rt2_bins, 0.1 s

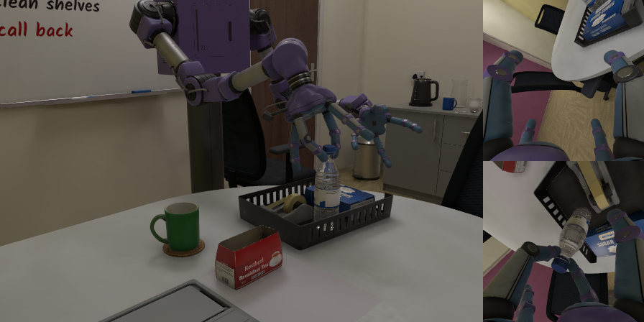R 839 -185 199, 48 4 -87, -8 100 -1, 19, tips 0 -20 178, 115 0 177, 0 19 178, -124 0 174. L 708 276 153, 81 -51 -29, -57 -78 -24, 195, tips 0 110 179, 110 0 179, 0 -110 179, -110 0 179. Camera 1499 -977 456, -76 60 -26, 62 78 -2

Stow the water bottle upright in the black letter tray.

0 128 128 128 128 128 128 249 128 124 132 128 128 128 127 134 133 129 128 129 128 128 128 128 128 128 0 128 128 128 128 128 128 128 128 128 128 128 128
